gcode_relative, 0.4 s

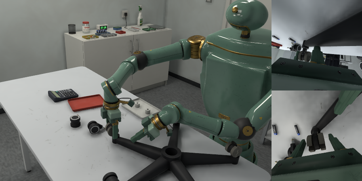R 630 -286 64, -1 0 -100, 36 93 0, 78. L 588 -187 52, 53 -53 -66, 71 71 0, 0. Base. Camera 1234 456 698, -64 -64 -42, -72 70 3

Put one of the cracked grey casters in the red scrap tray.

T1 G91 G1 X0.1 Y0.1 Z-1.0 A0.0 B0.0 C0.0 S38.0
T2 G91 G1 X0.4 Y-0.8 Z-7.6
